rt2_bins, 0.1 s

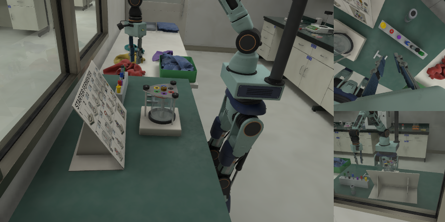R 560 -93 230, -1 1 -100, 76 -65 -1, 33. Base. Camera 478 1139 642, -7 -86 -50, -100 4 8

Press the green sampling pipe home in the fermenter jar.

0 136 112 126 128 128 136 194 128 128 128
